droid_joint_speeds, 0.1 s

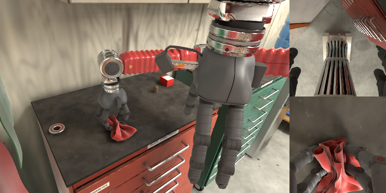R joints 75 31 -75 59 -106 92 -14, 630 -290 20, -4 -3 -100, -76 -65 5, 39, tips 18 -36 150, 18 19 148, -18 19 148, -18 -21 149. L joints 132 14 -111 102 -51 75 -15, 399 -5 266, 0 0 -100, 0 -100 0, 126, tips 18 74 147, 18 -74 147, -18 -74 147, -18 74 147. Torso joints 566. Camera 477 235 479, 8 -84 -53, -99 -14 7

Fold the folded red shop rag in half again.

[0.01, -0.01, 0.00, -0.02, 0.00, 0.00, 0.00, 0.92, 0.000, 0.026, -0.007, 0.000, 0.049, 0.024, 0.000, 0.050, 0.024, 0.000, -0.053, 0.026, 0.00, 0.00, 0.00, 0.01, 0.00, 0.00, 0.00, 0.00, 0.000, 0.000, 0.000, 0.000, 0.000, 0.000, 0.000, 0.000, 0.000, 0.000, 0.000, 0.000, 0.000]
